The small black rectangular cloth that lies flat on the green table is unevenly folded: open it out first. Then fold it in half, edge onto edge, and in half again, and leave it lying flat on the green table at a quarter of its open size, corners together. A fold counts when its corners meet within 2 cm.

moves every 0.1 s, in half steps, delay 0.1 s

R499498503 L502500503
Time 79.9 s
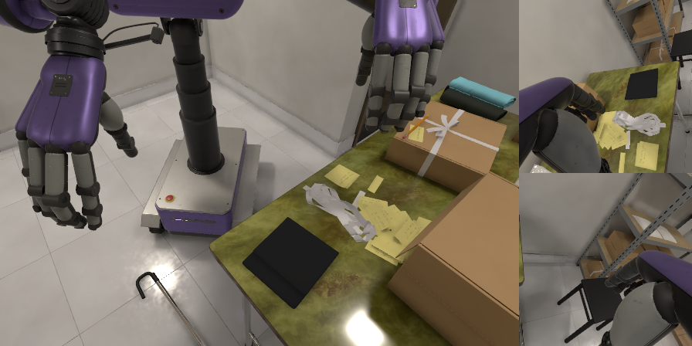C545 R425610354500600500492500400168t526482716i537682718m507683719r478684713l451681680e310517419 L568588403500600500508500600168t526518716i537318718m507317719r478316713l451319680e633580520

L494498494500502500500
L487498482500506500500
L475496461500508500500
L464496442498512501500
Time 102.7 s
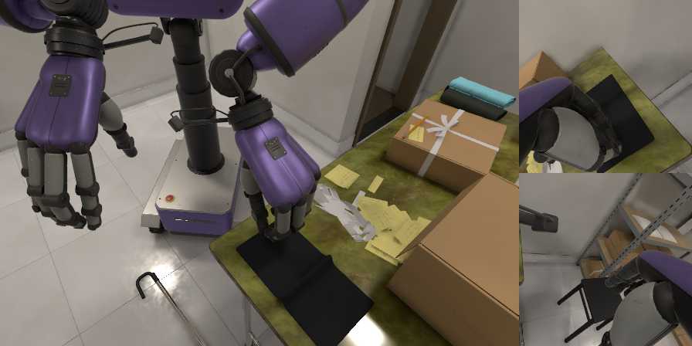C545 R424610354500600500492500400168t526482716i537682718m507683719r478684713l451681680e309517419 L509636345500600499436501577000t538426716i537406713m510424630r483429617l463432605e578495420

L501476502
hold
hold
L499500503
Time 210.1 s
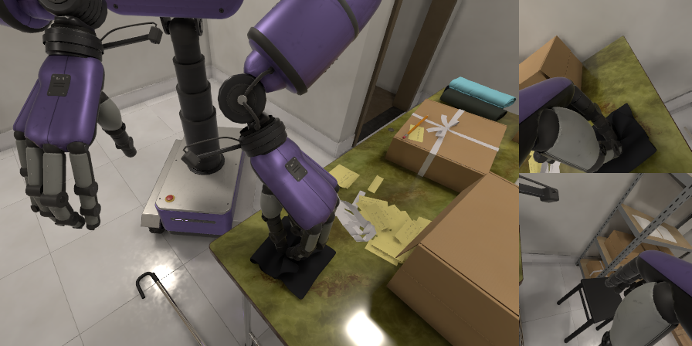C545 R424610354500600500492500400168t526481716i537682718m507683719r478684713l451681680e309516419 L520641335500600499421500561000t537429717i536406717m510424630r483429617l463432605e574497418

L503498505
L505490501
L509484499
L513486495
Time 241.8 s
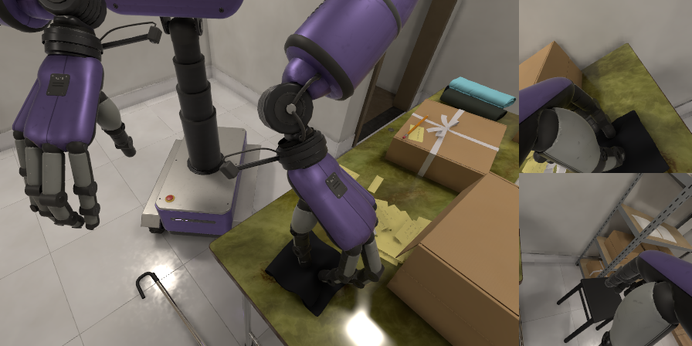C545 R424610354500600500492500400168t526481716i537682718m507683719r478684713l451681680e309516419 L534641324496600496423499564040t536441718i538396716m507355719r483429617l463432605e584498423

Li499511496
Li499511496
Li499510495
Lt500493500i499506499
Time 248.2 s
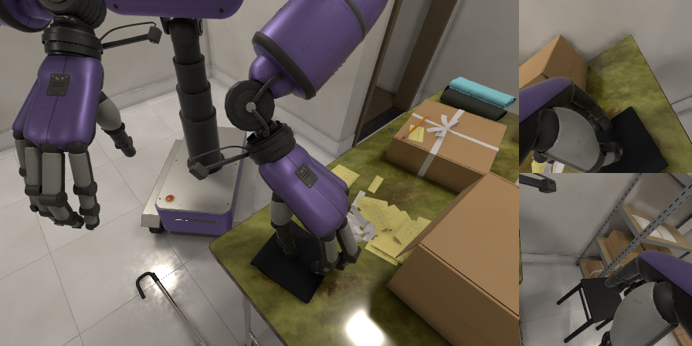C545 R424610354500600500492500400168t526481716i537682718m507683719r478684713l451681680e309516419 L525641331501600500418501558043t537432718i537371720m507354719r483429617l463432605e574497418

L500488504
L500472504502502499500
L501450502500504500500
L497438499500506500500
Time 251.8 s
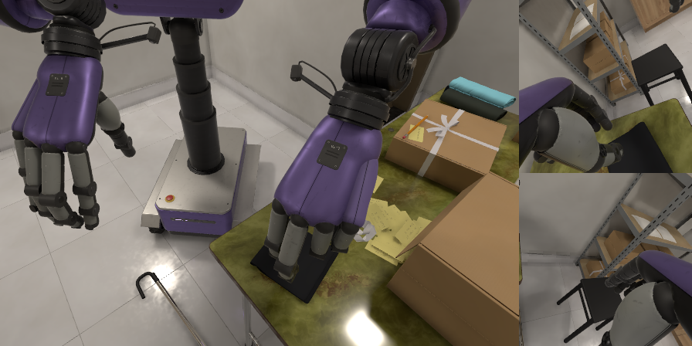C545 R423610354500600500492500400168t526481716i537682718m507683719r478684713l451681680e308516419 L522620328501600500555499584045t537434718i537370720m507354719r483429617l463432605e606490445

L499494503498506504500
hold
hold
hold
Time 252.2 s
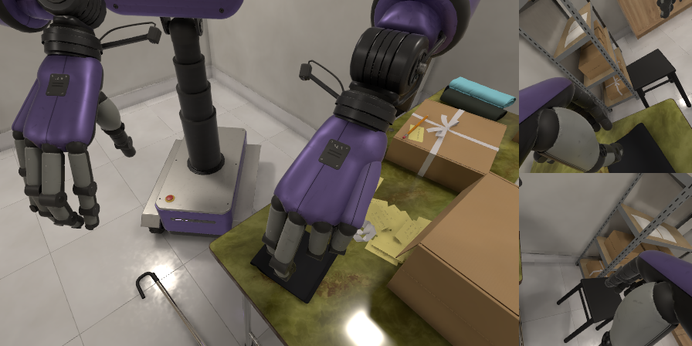C545 R423610354500600500492500400168t526481716i537682718m507683719r478684713l451681680e308516419 L522619327500600499559501581045t537434718i537370720m507354719r483429617l463432605e608494446

Lt493517500i493505500m501530487r500500499
Lt491527500i493500500m503569430
Lt491537500i493491500m504563420
Lt496530500i497484500m503530440
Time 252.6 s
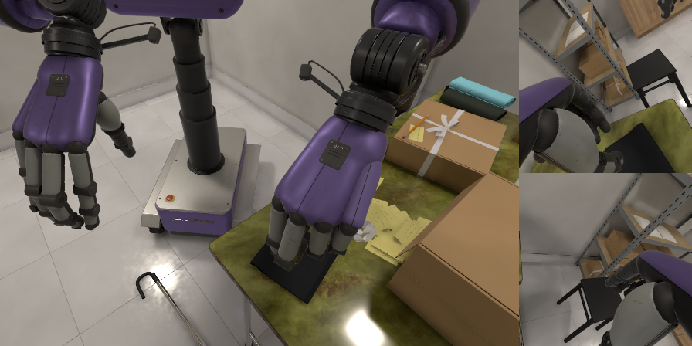C545 R423610354500600500492500400168t526481716i537682718m507683719r478684713l451681680e308516419 L522619327500600499559501581035t529454718i530372720m509412674r483429616l463432604e609494446

Lt498531499i497481500m501504481
Lt500525500i498474500m500500491
Lt500524500i498471500m500500493
Lt500522500i499472498
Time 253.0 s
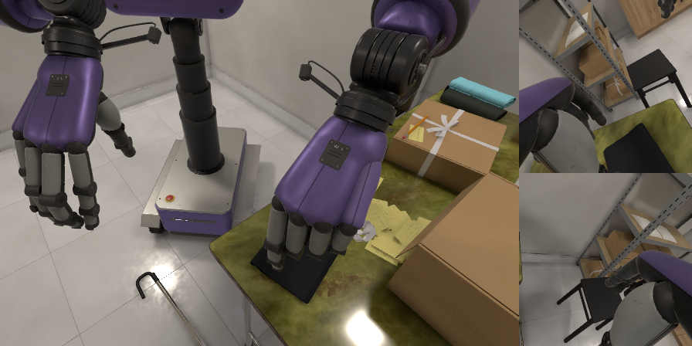C545 R423610354500600500492500400168t526481716i537682718m507683719r478684713l451681680e308516419 L522619327499600499559501581082t527492718i527343720m510424634r483429616l463432604e609494446

Lt500518499i500481497m500500498
Lt502505500i504493499
Lt505484502i506507502
Lt504479503i506512504
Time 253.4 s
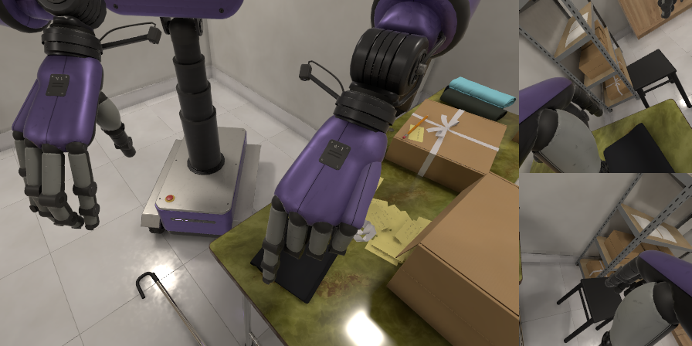C545 R423610354500600500492500400168t526481716i537682718m507683719r478684713l451681680e308516419 L522619327499600499559501581112t528510718i528320718m511424630r483429616l463432604e609494446

Lt504480502i506512503
Lt502482501i505512503
Lt502485499i505512502
Lt501489499i504512502
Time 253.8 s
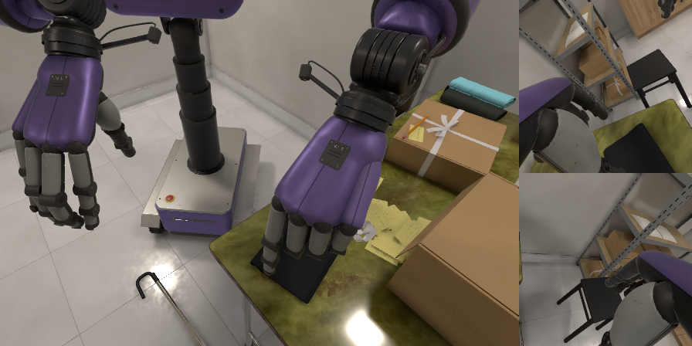C545 R423610354500600500492500400168t526481716i537682718m507683719r478684713l451681680e308516419 L522619327499600499559501581076t532483721i536337723m511424630r483429616l463432604e609494446

Lt501492499i502512502
Lt501492499i501512501
Lt501492499i499512501
Lt501493498i499512500
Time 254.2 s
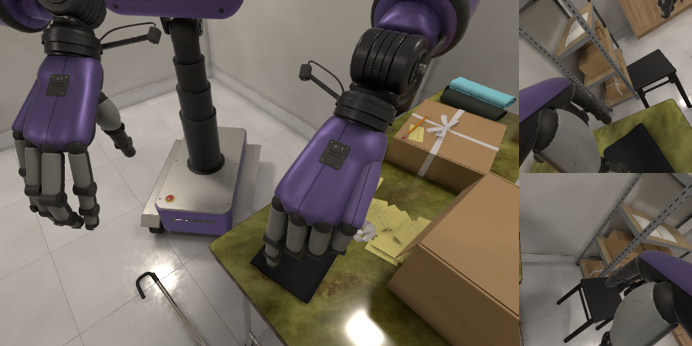C545 R423610354500600500492500400168t526481716i537682718m507683719r478684713l451681680e308516419 L522619327499600499559501581056t534471719i539353725m511424630r483429616l463432604e609494446

Li499512500
Li499512500
Lt500502500i499499499
Lt500500501i500508499
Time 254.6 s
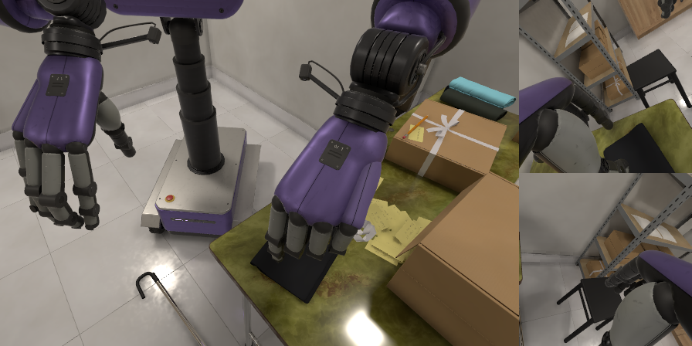C545 R423610354500600500492500400168t526481716i537682718m507683719r478684713l451681680e308516419 L522619327499600499559501581043t535466718i538368725m511424630r483429616l463432604e609494446

Li500511499
Li500512499
Lt500499500i500509499
Li500505499
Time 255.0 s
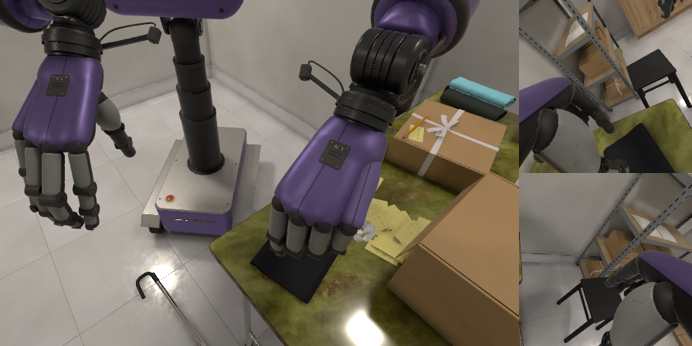C545 R423610354500600500492500400168t526481716i537682718m507683719r478684713l451681680e308516419 L522619327499600499559501581038t535466719i537378723m511424630r483429616l463432604e609494446

Li500505499
hold
Li500503499
hold
Li500502499
Li500502499
Li500502499
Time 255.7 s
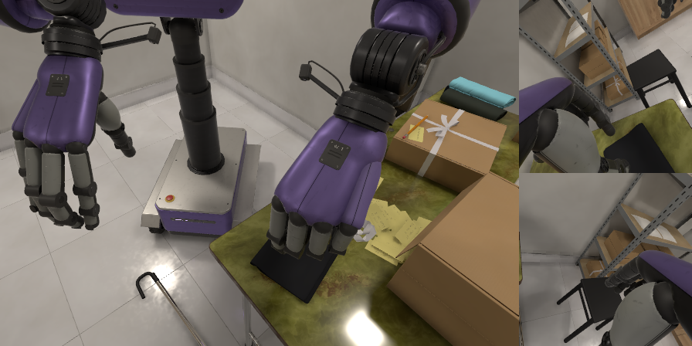C545 R423610354500600500492500400168t526481716i537682718m507683719r478684713l451681680e308516419 L522619327499600499559501581033t535465718i537387721m511424630r483429616l463432604e609494446

Li500503499
L497504499502500499500i500503499
L490512492503500498500
L482526481506500494500
L475538473508498493500
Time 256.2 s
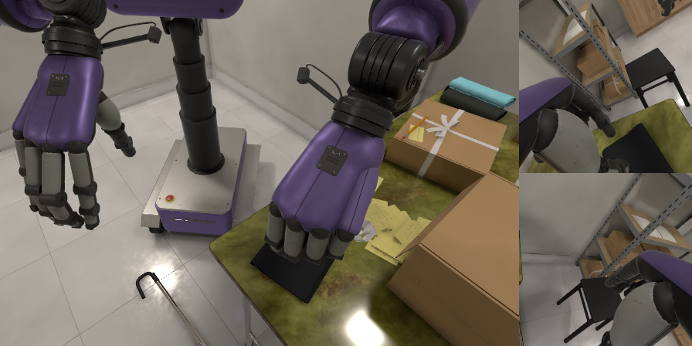C545 R423610354500600500492500400168t526481716i537682718m507683719r478684713l451681680e308516419 L521621326500600502559498581032t535465718i537390720m511424630r483429616l463432604e607495444

L472546472506498494500
L477552476503500494500
L487552487
L495548496
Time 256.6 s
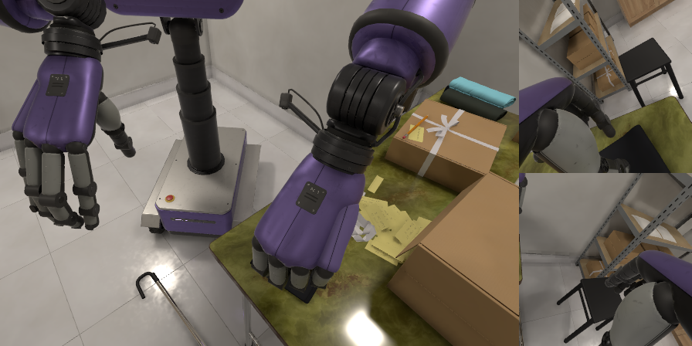C545 R423610354500600500492500400168t526481716i537682718m507683719r478684713l451681680e308516419 L516632320505599509558489580032t535465718i537390720m511424630r483429616l463432604e596498432

L501536502494498501500
L502522503
L502514503
L500514504
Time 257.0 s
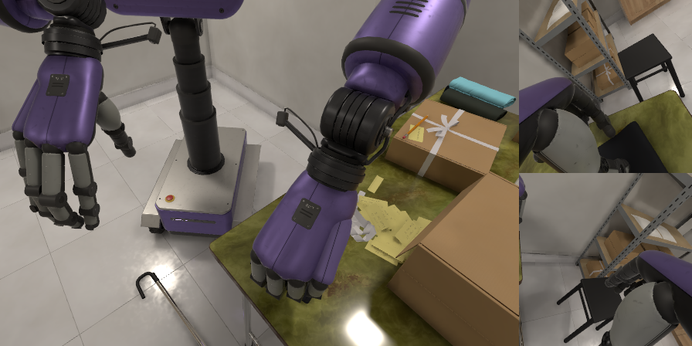C545 R423610354500600500492500400168t526481716i537682718m507683719r478684713l451681680e308516419 L515640320505600508558491581032t535465718i537390720m511424630r483429616l463432604e593501429

L500514504
L499510503
L502510503i499497500
L503510505i499494501
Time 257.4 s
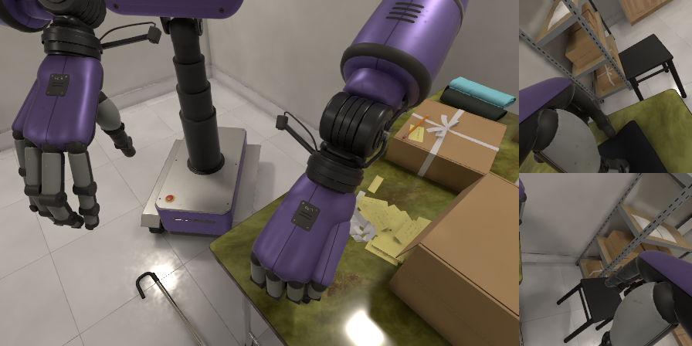C545 R423610354500600500492500400168t526481716i537682718m507683719r478684713l451681680e308516419 L515641320504600507558492581031t535465718i537392719m511424630r483429616l463432604e593502428

Li499492501
Li499490502
Lt501494500i500494502
Lt499492502i501500501
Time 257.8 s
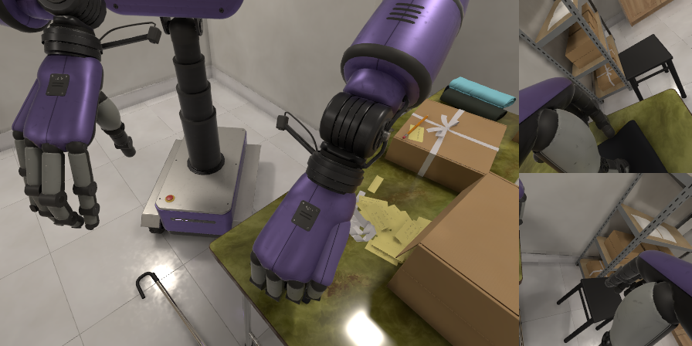C545 R423610354500600500492500400168t526481716i537682718m507683719r478684713l451681680e308516419 L515642320504600507558492581032t535465718i536390719m511424630r483429616l463432604e593502428

Lt500482499i501505500
Lt501480498i502511497
Lt502477496
Lt503480497
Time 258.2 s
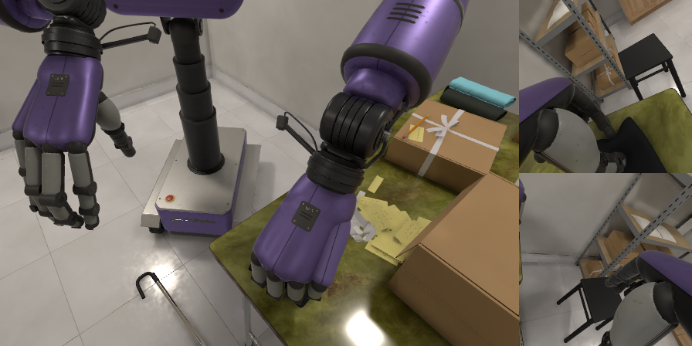C545 R423610354500600500492500400168t526481716i537682718m507683719r478684713l451681680e308516419 L515642320505600507558491581011t535449718i538398717m511424630r483429616l463432604e593502428

Lt502482497i500502499
Lt502483496
Lt502482495
Lt503482495
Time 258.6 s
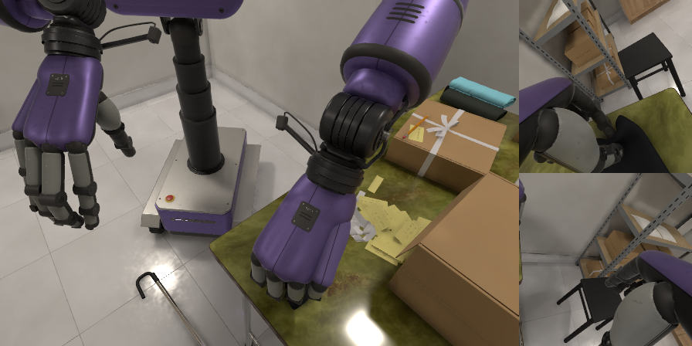C545 R423610354500600500492500400168t526481716i537682718m507683719r478684713l451681680e308516419 L515642320505600508558491581000t537434716i538398717m511424630r483429616l463432604e593502428

Lt502483495
Lt502482495
Lt502482494
Lt502481494
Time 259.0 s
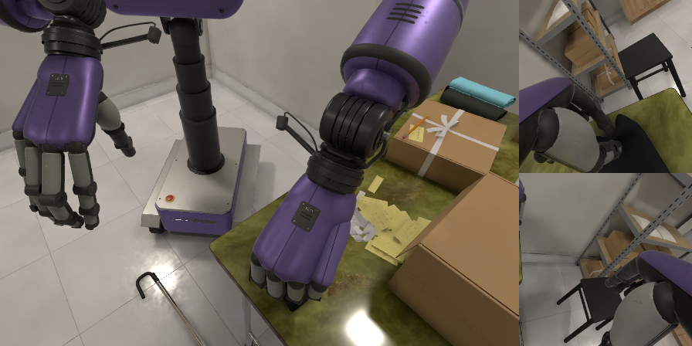C545 R423610354500600500492500400168t526481716i537682718m507683719r478684713l451681680e308516419 L515642320505600507558491581000t538428716i539394718m511424630r483429616l463432604e593502428

L500508504e478518478
Lt502482494e470506476
Li499510497e462502471
Le463502473
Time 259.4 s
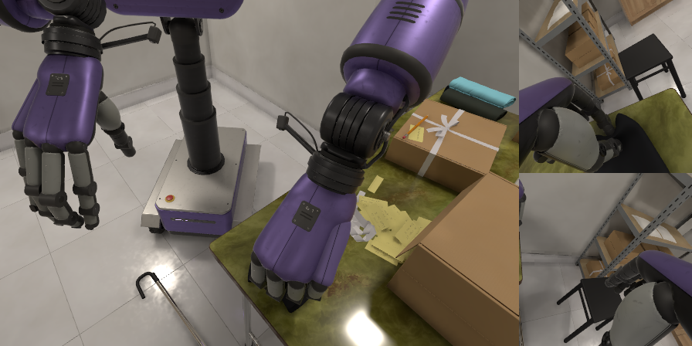C545 R423610354500600500492500400168t526481716i537682718m507683719r478684713l451681680e308516419 L515642320504600507558492581000t538426716i539392718m511424630r483429616l463432604e592500428

L500500504i500511497
L501490506497500499500
L504476507491500505500
L506462510484500509500e521500516
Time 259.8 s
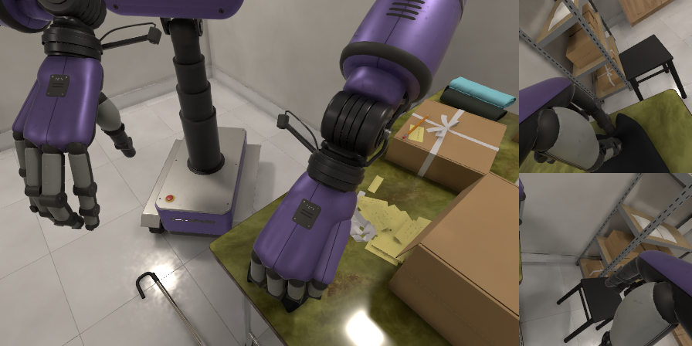C545 R423610354500600500492500400168t526481716i537682718m507683719r478684713l451681680e308517419 L515641320504600506558493581000t539424715i540391719m511424630r483429616l463432604e589496428

L508460514479500515500e524494521
L503468517474500520500e514488515
L501482518473500521500e500490504
L504488514472500519500e507512500
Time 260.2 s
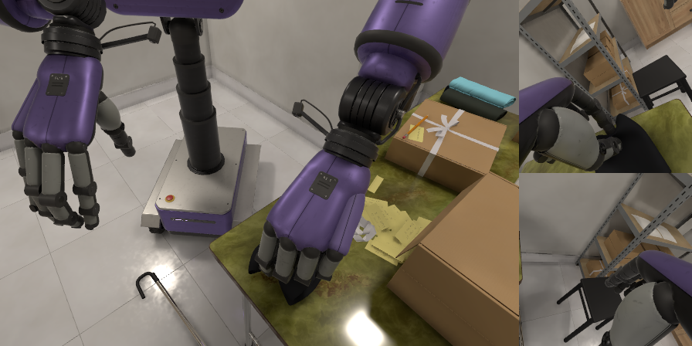C545 R423610354500600500492500400168t526481716i537682718m507683719r478684713l451681680e308516419 L517633321490599486557517580000t539423715i540390719m511424630r483429616l463432604e593486435

L499496519473502518500e538554505
L505504525476500519500
L504504523475502521500
L508502521474502522500e551592507
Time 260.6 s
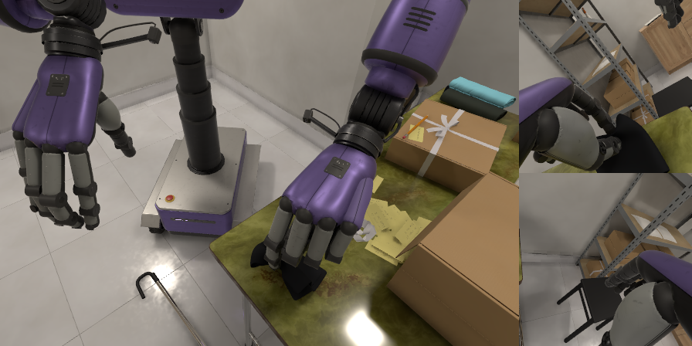C545 R424610354500600500492500400168t526481716i537682718m507683719r478684713l451681680e308516419 L518630323477591464552543574000t539422715i541389719m511424630r483429616l463432604e598486439

L508502518475502521500e535584500
L508502514481502518500e519570493
L505504509491500512500
L501500502497500506500
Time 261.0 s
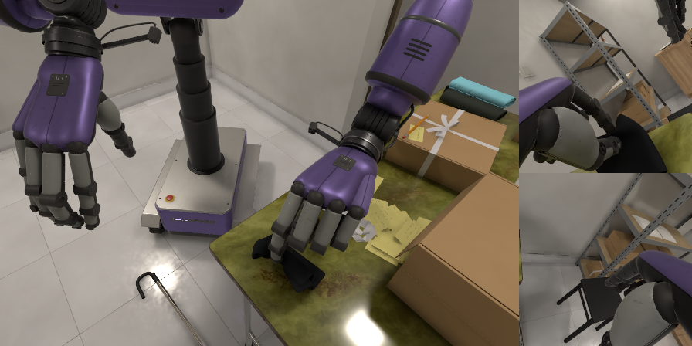C545 R423610354500600500492500400168t526481716i537682718m507683719r478684713l451681680e308516419 L519630325465579450546561564000t539422714i541389720m511424630r483429616l463432604e609499444

hold
L501498502
hold
L500500504
L502502508497500502500
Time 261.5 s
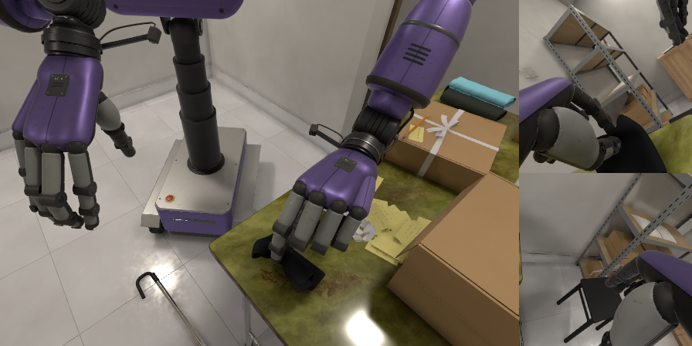C545 R423610354500600500492500400168t526481716i537682718m507683719r478684713l451681680e308516419 L519630325464578449545562564000t539422714i541389720m511424630r483429616l463432604e610502444

L507508512491500505500
L513516518486500511500
L518524522483500515500e492562475
L516526523486500511500e475542461
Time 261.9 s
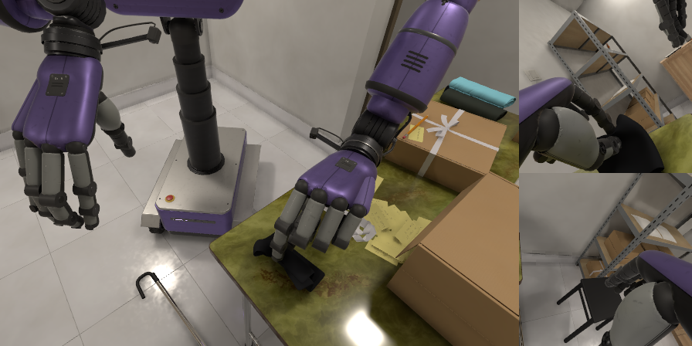C545 R423610354500600500492500400168t526481716i537682718m507683719r478684713l451681680e308516419 L520632326462574445543567560000t539422714i541389720m511424630r483429616l463432604e612507445

L511524519e455516447
L505516513e445500442
L506514510500500500500e448500447
Le461500461
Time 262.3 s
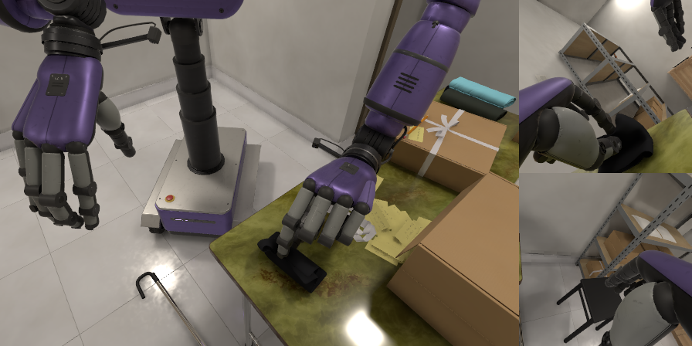C545 R423610354500600500492500400168t526481716i537682718m507683719r478684713l451681680e308516419 L522636330457568440539573555000t539421714i541389720m511424630r483429616l463432604e608510440

hold
L499498503502500499500
hold
hold
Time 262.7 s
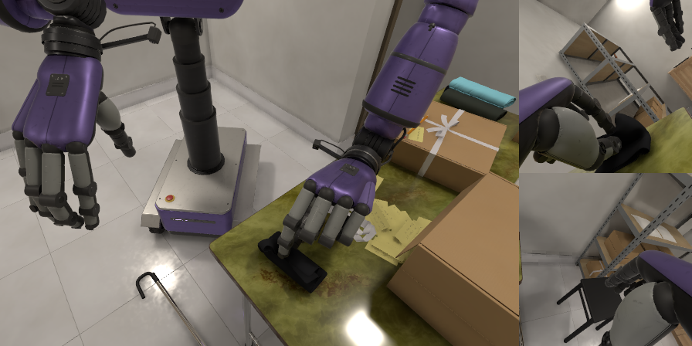C545 R423610354500600500492500400168t526481716i537682718m507683719r478684713l451681680e308516419 L523637330457568440539574555000t539421714i541389720m511424630r483429616l463432604e605509437

hold
L502500503502500499500
L503504505
L504508507501500497500
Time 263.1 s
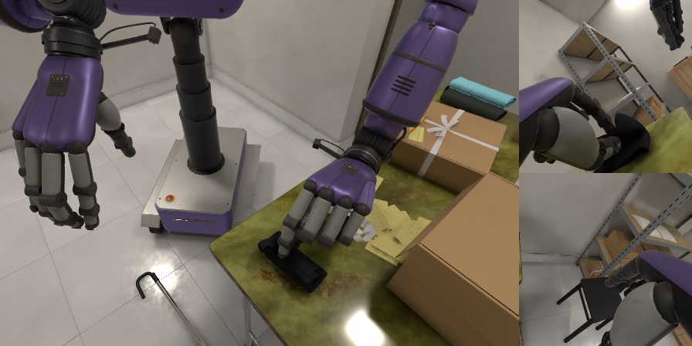C545 R423610354500600500492500400168t526481716i537682718m507683719r478684713l451681680e308516419 L523638331458569441540573556000t539421714i541389720m511424630r483429616l463432604e605509437

L505510509502500496500
L504506507
L503504505502500499500
hold
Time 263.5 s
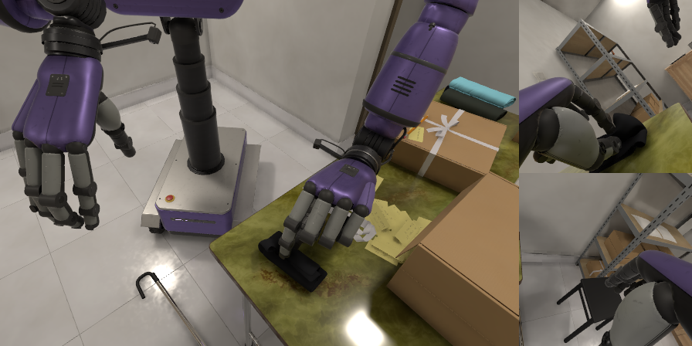C545 R423610354500600500492500400168t526481716i537682718m507683719r478684713l451681680e308516419 L524640332459570442541571557000t539421714i541389720m511424630r483429616l463432604e605509437

hold
hold
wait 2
Lt498514504i498495499
hold
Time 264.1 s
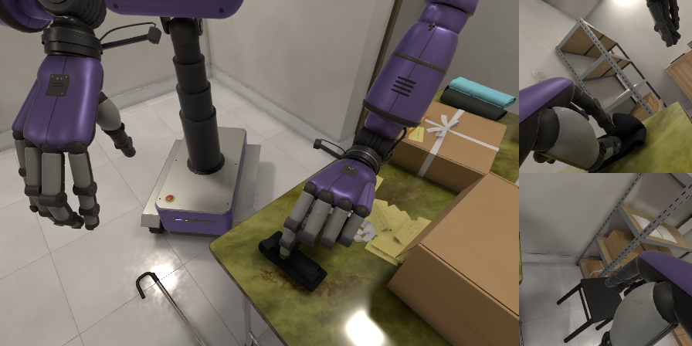C545 R423610354500600500492500400168t526481716i537682718m507683719r478684713l451681680e308516419 L524640332459570442541571557000t539422714i541388720m511424630r483429616l463432604e605509437

Li498494500
Li498491501
Lt499506502
hold
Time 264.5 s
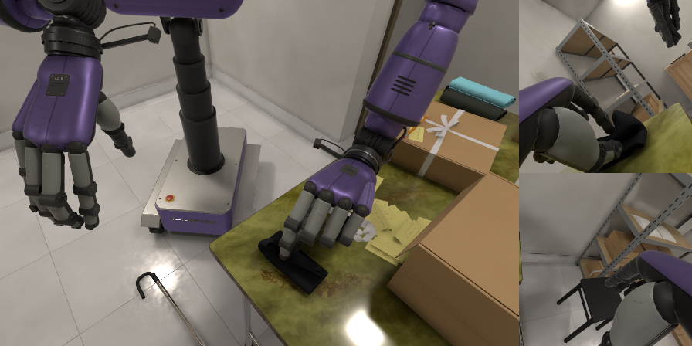C545 R423610354500600500492500400168t526481716i537682718m507683719r478684713l451681680e308516419 L524640332459570442541571557001t538429717i538380719m511424630r483429616l463432604e605508437

hold
hold
hold
hold
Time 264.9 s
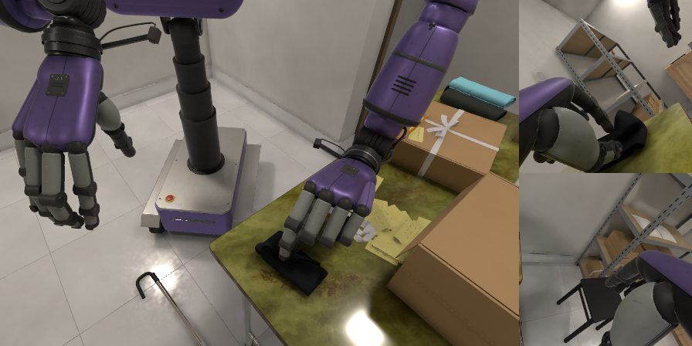C545 R423610354500600500492500400168t526481716i537682718m507683719r478684713l451681680e308516419 L524640332459570442541571557003t538430717i537377720m511424630r483429616l463432604e605508437

hold
hold
hold
hold
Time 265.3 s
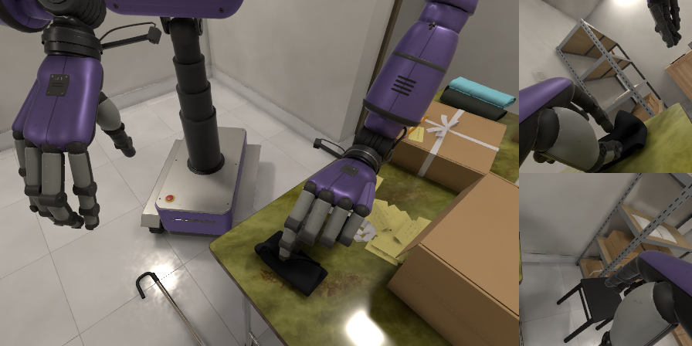C545 R423610354500600500492500400168t526481716i537682718m507683719r478684713l451681680e308516419 L524640332459570442541571557003t538430717i537377720m511424630r483429616l463432604e605508437

hold
L500498504506500494500
L500494504513500490500
L500488504521500485500
L501486506526500480500e475436496
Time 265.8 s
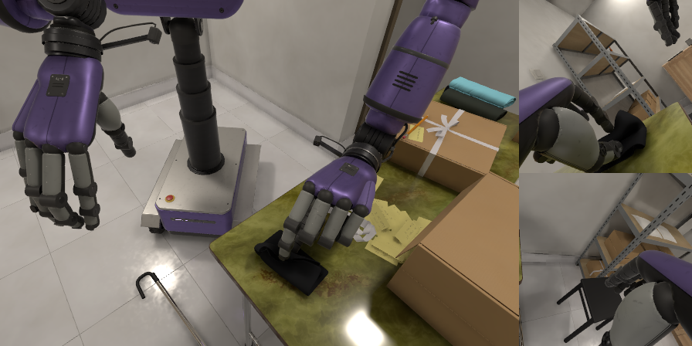C545 R423610354500600500492500400168t526481716i537682718m507683719r478684713l451681680e308516419 L524640332461574445542568560003t537430717i537377720m511424630r483429616l463432604e604505437

L504484507528500477500e482440506
L504484511529500478500e486450508
L504484511527500479500e486460504
L504488514527502479500e482468497
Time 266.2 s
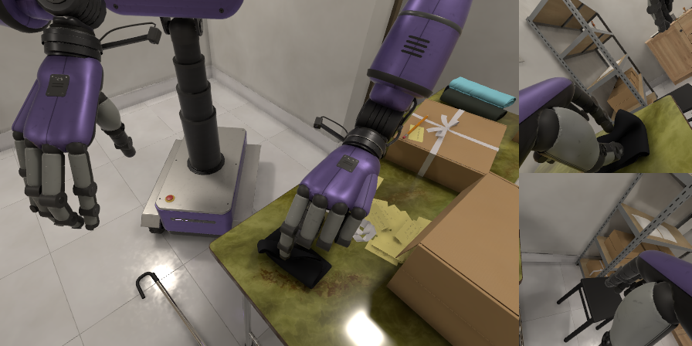C545 R423610354500600500492500400168t526481716i537682718m507683719r478684713l451681680e308516419 L525639334472588462551547572007t537434718i537377720m511424630r483429616l463432604e603490442

L503490517527502479500e475474489
L502494520525500479500e465476479
L498496517519500484500e463484473
L495496512512500488500e473500474
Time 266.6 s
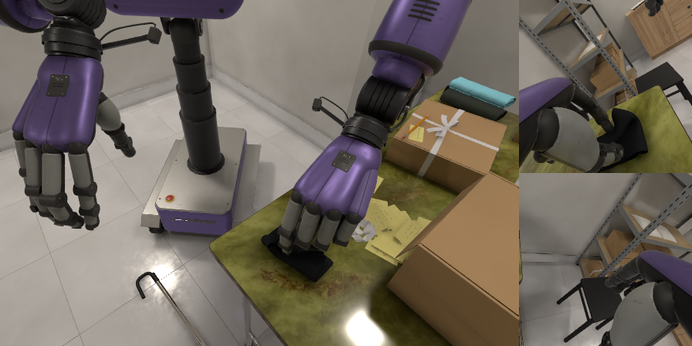C545 R423610354500600500492500400168t526481716i537682718m507683719r478684713l451681680e308516419 L527638339486597482556522580008t537435719i537377720m511424630r483429616l463432604e600481443

Le485514479
Le494522482
L499498503498502501500e504528486
Le505530485
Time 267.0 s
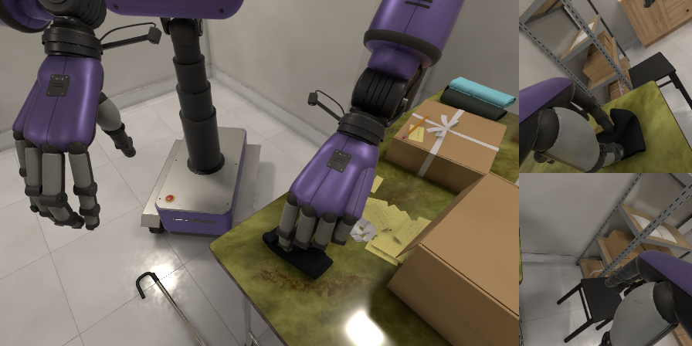C545 R423610354500600500492500400168t526481716i537682718m507683719r478684713l451681680e308517419 L527638340491599488557515581008t537435719i537377720m511424630r483429616l463432604e595477442

L498498504
R499498503 L499498503
hold
Rt504502501i500503499
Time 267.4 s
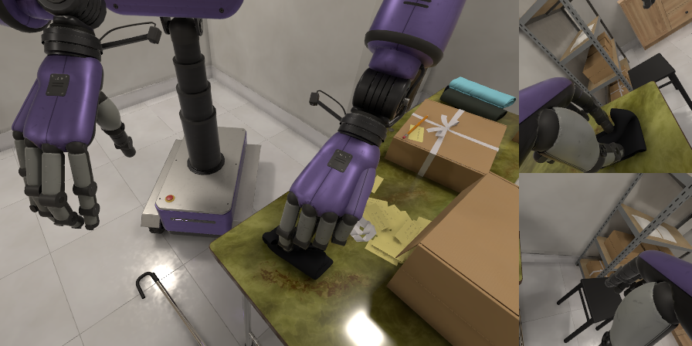C545 R423610354500600500492500400168t526481716i537682718m507683719r478684713l451681680e308516419 L527638340491599488558515580008t537435719i537377720m511424630r483429616l463432604e596477442

Rt548531504i501511496m500511499r500503499
Rt594583486i505538480m500535494r498520493l497505497
Rt597631452i508558460m500565475r495545479l491514491
Rt540651422i508555457m501559471r493554470l484526479
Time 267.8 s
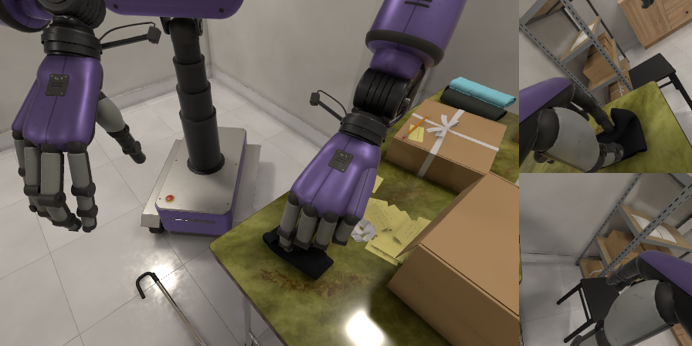C545 R423610354500600500492500400157t579513719i538696713m507698718r478690711l450681680e308516419 L528638340491599487557516580008t537435719i537377720m511424630r483429616l463432604e596477442

Rt481618429i506534469m501544469r494536477l483529473
Rt462565461m501521482r497518485l489517483
Rt483519487i500500499m500509491r498508491l494510489
Rt495495506i491475521m499476519r500497502
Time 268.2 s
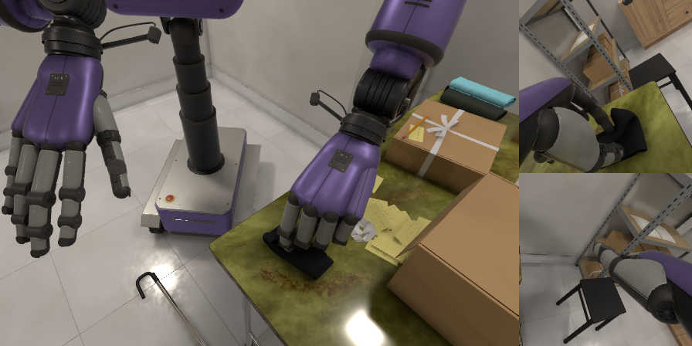C545 R423610354500600499491499400055t609673635i546745678m508764682r470743681l433709657e308516419 L528638340491599487558516580008t537435719i537377720m511424630r483429616l463432604e596477442

Rt492469519i484423543m498398539r502434532l502475518
Rt474446522i486373536m501331495r509352510l514404528
Rt454429507i495376512m504349432r512342446l527363482
Rt446431489i500426495m504420420r509401414l525392432
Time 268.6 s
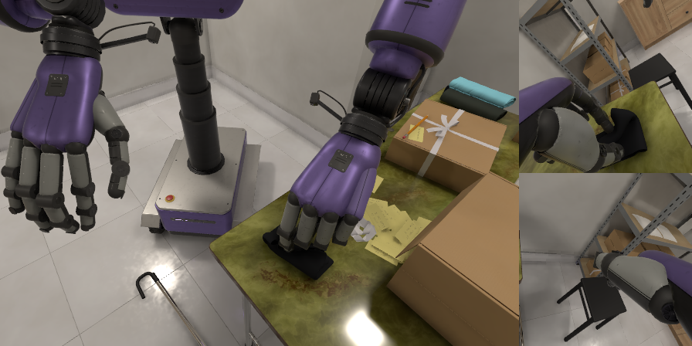C545 R423610354500600501492501400000t592647653i530660723m506656717r473669710l436675678e308516419 L528638340491599487557516580008t537435719i537377720m511424630r483429616l463432604e596477442

Rt463458488i501477495m502481457r504470438l521456432
Rt480478491i500495499m501498491r501496480l507495468
Rt487495492i499502500m500499496r500499489l501499490
R503500501499498498500t496498496m500500492r500501492l500501494
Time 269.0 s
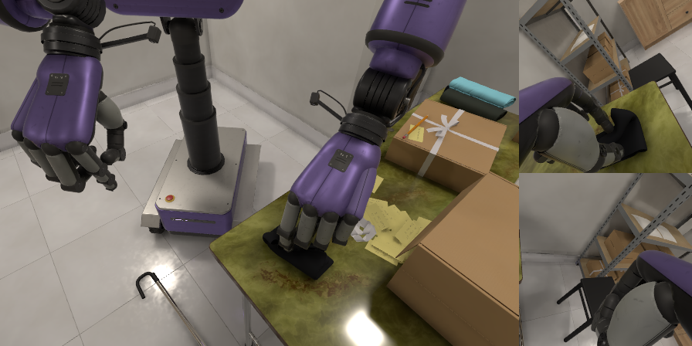C545 R423609354500600500492500400000t542579646i530588719m510576638r482569624l462567611e308516419 L528638340491599487557516580008t537435719i537377720m511424630r483429616l463432604e596477442

R509498499496496498500t498500498i499502500r500501494
R520500498492490495500t498501498
R534502494488482491500i499503501
R543504491483478487500t499502498
